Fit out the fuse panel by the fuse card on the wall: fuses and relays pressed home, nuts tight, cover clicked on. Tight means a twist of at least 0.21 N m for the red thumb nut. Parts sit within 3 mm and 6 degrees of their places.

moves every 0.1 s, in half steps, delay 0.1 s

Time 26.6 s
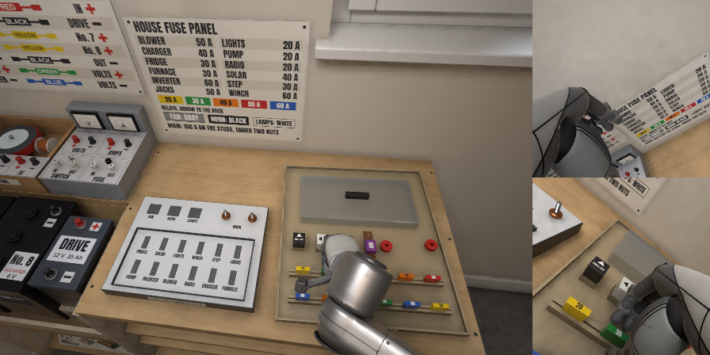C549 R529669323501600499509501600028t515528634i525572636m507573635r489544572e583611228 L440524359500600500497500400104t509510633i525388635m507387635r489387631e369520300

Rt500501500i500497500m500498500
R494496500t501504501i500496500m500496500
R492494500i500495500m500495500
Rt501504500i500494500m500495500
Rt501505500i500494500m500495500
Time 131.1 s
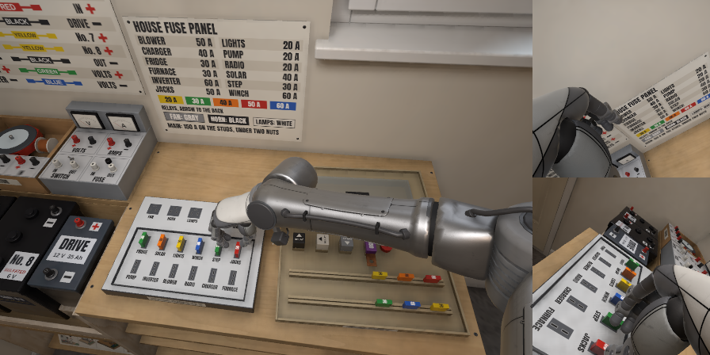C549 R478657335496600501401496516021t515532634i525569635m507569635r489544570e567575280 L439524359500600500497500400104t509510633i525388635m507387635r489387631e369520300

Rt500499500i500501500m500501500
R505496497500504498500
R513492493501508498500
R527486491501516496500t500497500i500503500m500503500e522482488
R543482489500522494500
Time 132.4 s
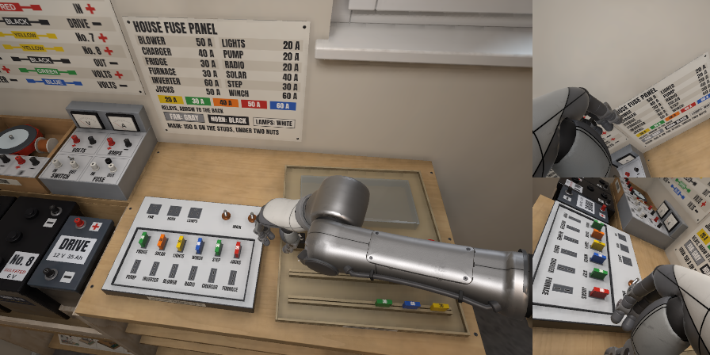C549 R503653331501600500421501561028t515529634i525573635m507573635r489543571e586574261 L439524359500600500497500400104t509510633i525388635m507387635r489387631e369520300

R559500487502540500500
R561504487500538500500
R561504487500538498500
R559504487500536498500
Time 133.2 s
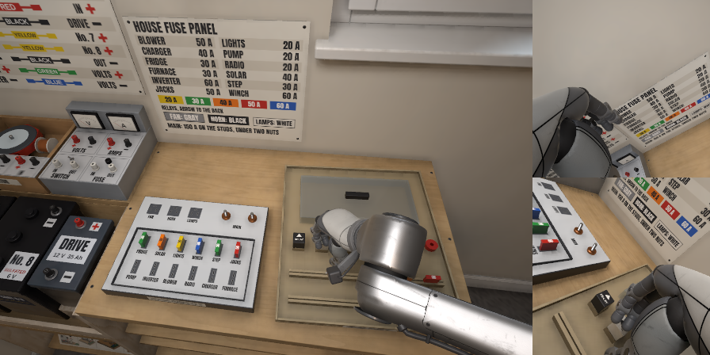C549 R529654327501600500466500594028t515529634i525573635m507573635r489543571e596580239 L440524359500600500497500400104t509510633i525388635m507387635r489387631e369520300

R550502487500530498500
R548500488502528500500e509496477
R547500488502524500500
R545502489500522498500
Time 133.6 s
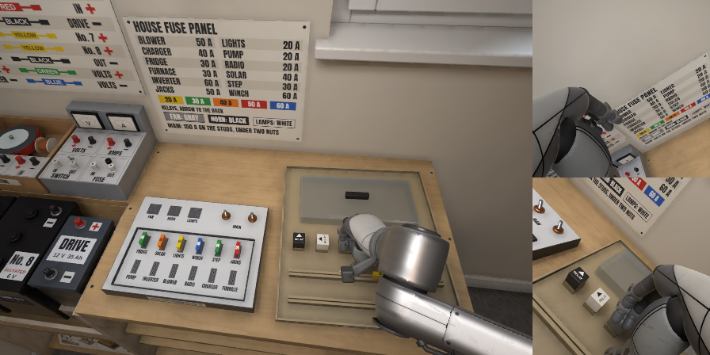C549 R540655325501600499488501599028t515529634i525573635m507573635r489543571e598580232 L439524359500600500497500400104t509510633i525388635m507387635r489387631e369520300

R545506489500520498500
R543512489500516500500
R541524490500514500500
R539538490500512498500
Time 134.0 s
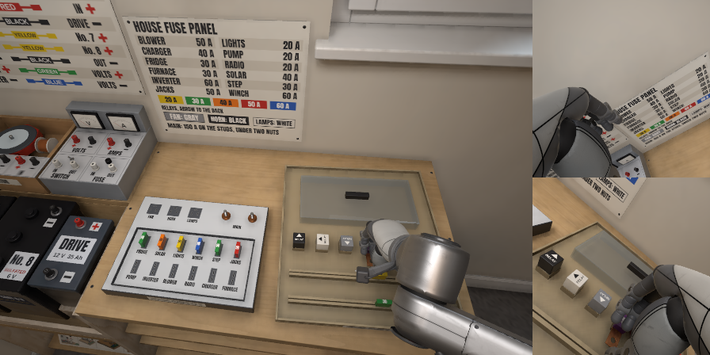C549 R550656323501600499502501600028t515529634i525573635m507573635r489543571e600579227 L439524359500600500497500400104t509510633i525388635m507387635r489387631e369520300

R527542491500508498500
R511536495
R501528496
R497522497502500500500
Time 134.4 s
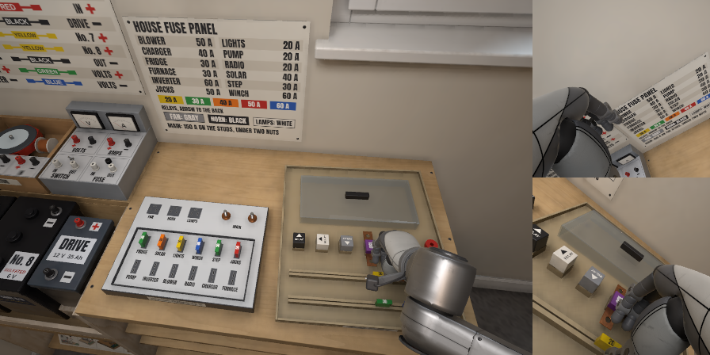C549 R556665322501600499508501600028t515529634i525573635m507573635r489543571e599583225 L440524359500600500497500400104t509510633i525388635m507387635r489387631e369520300

R498516499
R498510499
hold
R500500498
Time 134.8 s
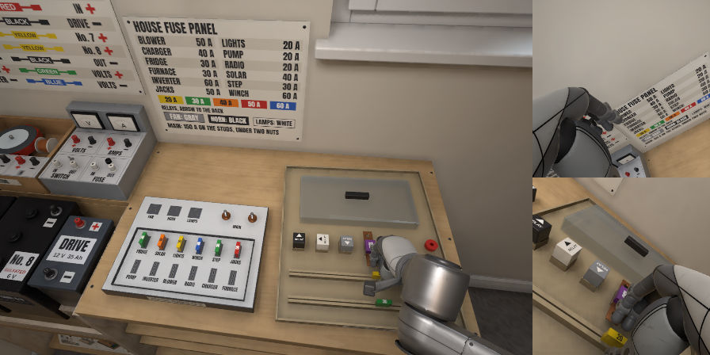C549 R556669322501600499508501600028t515529634i525573635m507573635r489543571e598587224 L439524359500600500497500400104t509510633i525388635m507387635r489387631e369520300

hold
hold
R497496497t500502500
Rt501505500i500497500m500496500
R497496497500500502500t501506500i500496500
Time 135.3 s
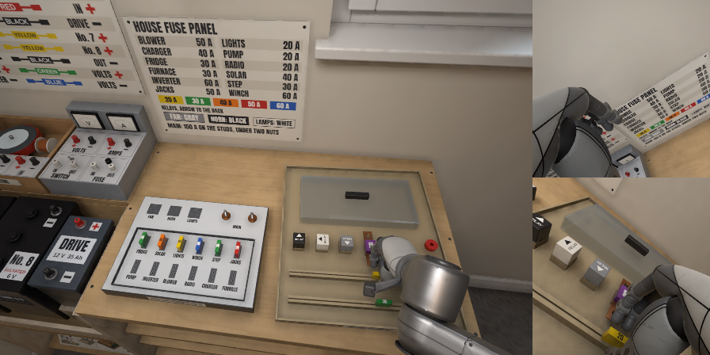C549 R556669321501600499508501600027t515529634i525573635m507573635r489543571e598587224 L440524359500600500497500400104t509510633i525388635m507387635r489387631e369520300

Rt501505500i500496500m500496500
Rt501504500i500496500m500495500
Rt501504500i500496500
Rt501504500i500496500m500495500
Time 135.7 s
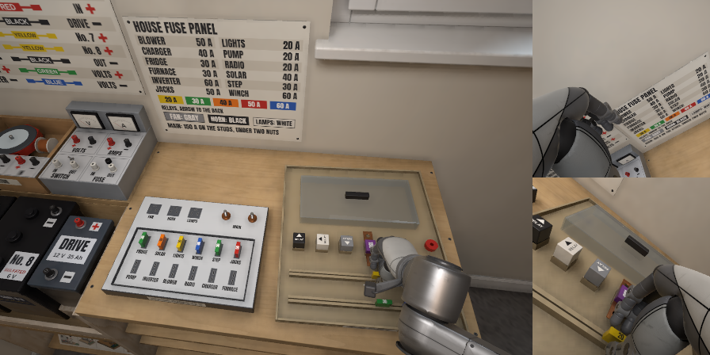C549 R556669321500600499508501600016t516535634i525568635m507568635r489543571e598587224 L440524359500600500497500400104t509510633i525388635m507387635r489387631e369520300

Rt501504500i500496500m500495500
Rt501504500i500496500m500495500
Rt501504500i500495500m500495500
Rt500499500i500495500m499500500
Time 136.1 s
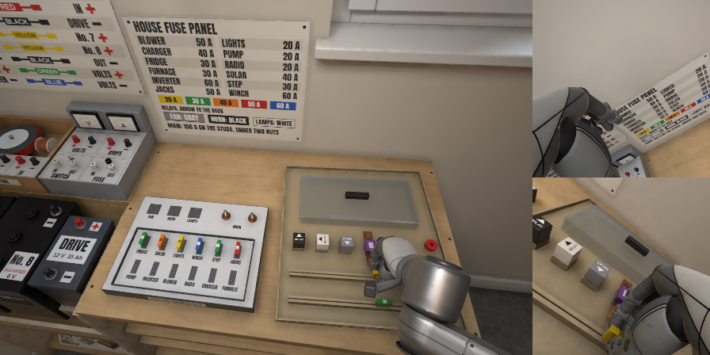C549 R556669321500600499508501600007t517540634i525563635m507562635r489543571e598587224 L440524359500600500497500400104t509510633i525388635m507387635r489387631e369520300

Ri500495500
R500498498t501506498i500499499m500497499
Rt502514496i499498498m500494498r500501498
Rt502519494i499496498m500492497r500500497
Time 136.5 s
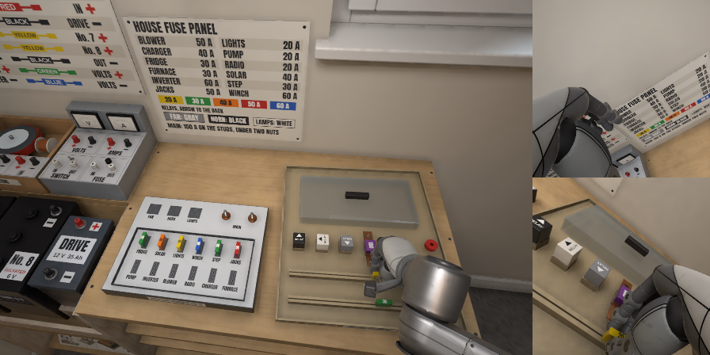C549 R556669321500600499508501600005t516538635i526559636m506561635r489543571e598587224 L439524359500600500497500400104t509510633i525388635m507387635r489387631e369520300

Rt502517494i498493497r500500497
Rt501515494m499492496r500500497
R498496499t501515495r500500497
R498494499t501515495r500500497
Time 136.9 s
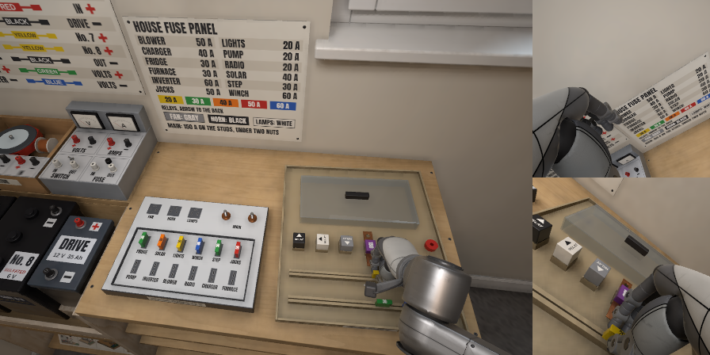C549 R556669321500600499508501600002t517542634i525561635m507560636r489544568e598587224 L440524359500600500497500400104t509510633i525388635m507387635r489387631e369520300

R498486499t501515495r500501497
R498476499t501515495r500501497
R495462497t501515495r500501497
R487450497500496498500t501515495r500501497
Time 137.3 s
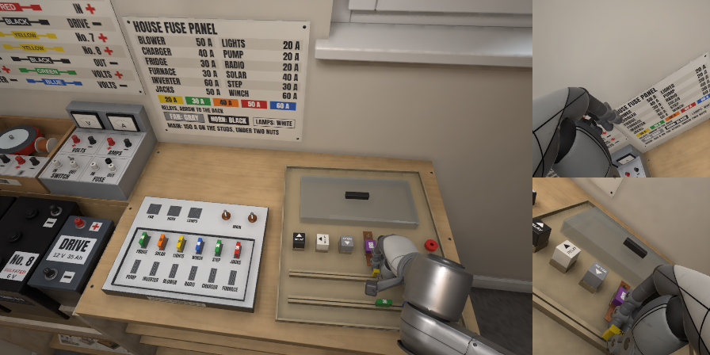C549 R556667321500600500508500600002t517542634i525561635m506560635r489545564e599585224 L440524359500600500497500400104t509510633i525388635m507387635r489387631e369520300

R465438499500486498500t501515495e509458520
R445434502500476498500t501515495r500501498
R435454502500472500500t501515494r500501499
R430480501498472500500t501515494
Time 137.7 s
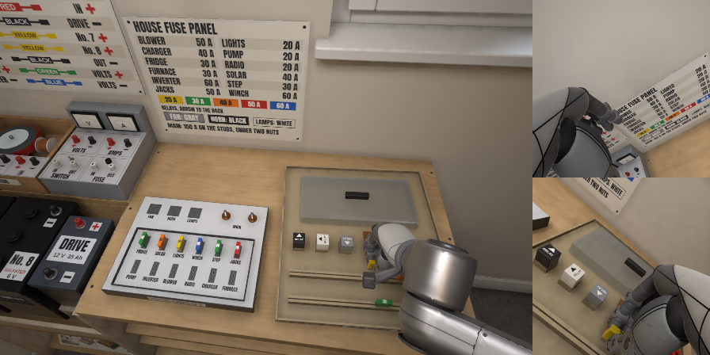C549 R550655322502600500499500600002t517542634i525561635m506560635r489546561e601577227 L440524359500600500497500400104t509510633i525388635m507387635r489387631e369520300

R422494501498474500500t501515494m500492496
R416496503500472500500t501515495
R412498504500470502500t501515495
R408496505500470502500t500515495
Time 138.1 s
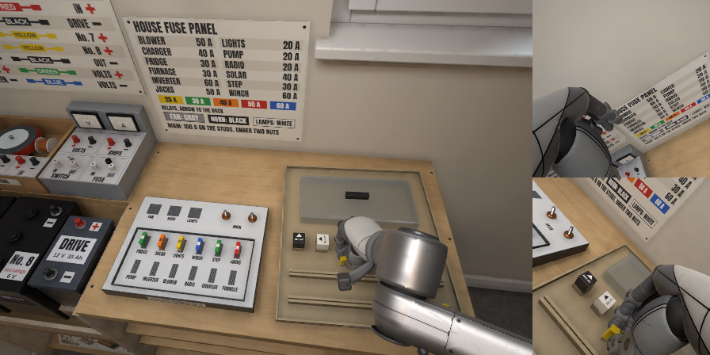C549 R534652322502600500479501598002t517542634i525561635m507560635r489546560e598580234 L440524359500600500497500400104t509510633i525388635m507387635r489387631e369520300

R404496504500470500500t500515495e469518557
R400498503500470500500t500515495
R396498504500470500500t500515495
R393498502500470500500t500515495
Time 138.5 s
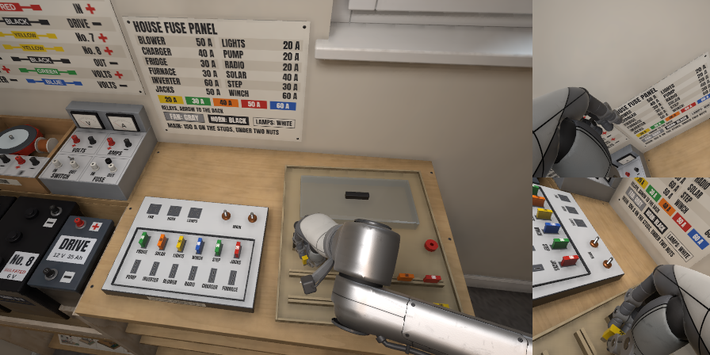C549 R514652323502600500458501591002t517542634i525561635m507560635r489546560e592584244 L439524359500600500497500400104t509510633i525388635m507387635r489387631e369520300

R391496503500468502500t500515495
R391496501500468502500t500515495
R389494501500470500500t500515495i499493498e442508572
R389492503500470500500t500515495
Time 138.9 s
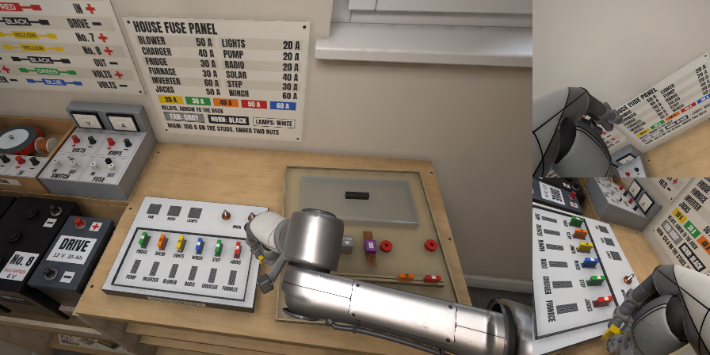C549 R491652324502600500438501578002t517542634i525561635m507560635r489546560e582589258 L439524359500600500497500400104t509510633i525388635m507387635r489387631e369520300

R391494503500470500500t500515494
R393496500500470502500t500514494
R395498502500470502500t500514494
R400500505500472502500t500514495
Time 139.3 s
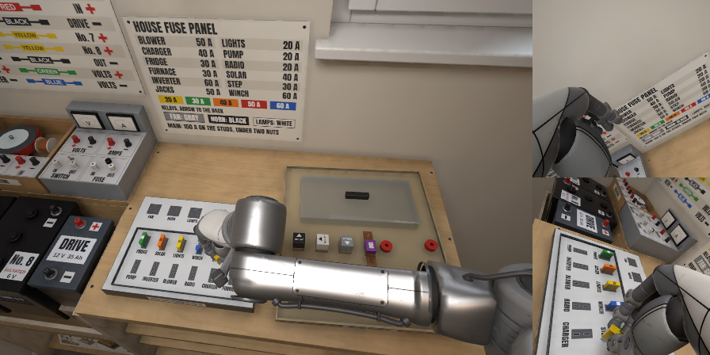C549 R468652325502600501422501563002t517542634i525561635m507560635r489546560e568590272 L439524359500600500497500400104t509510633i525388635m507387635r489387631e369520300

R402500504500472500500t500515495
R406500503500474500500t500515495
R411498506500474502500t500515495
R415496505500476502500t500515495e424478544
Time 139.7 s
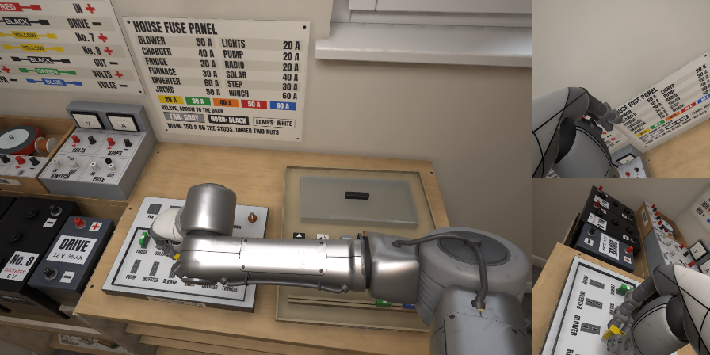C549 R447652326502600500411502545002t517542634i525561635m507560635r489546560e551589284 L439524359500600500497500400104t509510633i525388635m507387635r489387631e369520300

R424496503500476502500t500515495
R432496501500478502500t500515495
R440498501500480502500t500515495
R445502502501480504500t500514495
